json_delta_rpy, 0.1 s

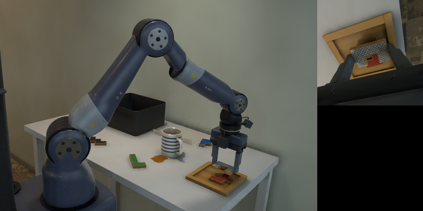R 493 -264 53, 0 0 -100, -1 -100 0, 71. Base. Camera -377 -680 534, 74 61 -29, 65 -76 5

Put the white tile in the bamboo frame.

{"arm": {"position": {"x": 3.5, "y": -2.2, "z": -5.7}, "grip": 0.62}}
